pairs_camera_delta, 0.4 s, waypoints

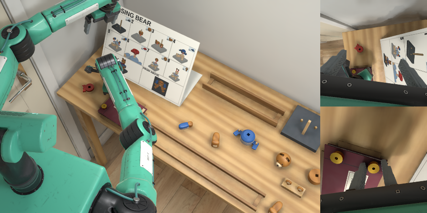R -193 -54 1785, 5 51 86, 13 -85 51, 31. L -235 -316 1643, -29 43 85, 78 -41 48, 110. Base. Camera 1522, -4 -51 -86

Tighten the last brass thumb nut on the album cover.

R: position x=+1 y=+1 z=+0 rotation rx=-2.9 ry=-29.4 rz=-48.5 | L: position x=+0 y=+0 z=+0 rotation rx=+0.0 ry=-0.1 rz=+0.0 | base forward=+0 left=+0 turn_left=+0.0
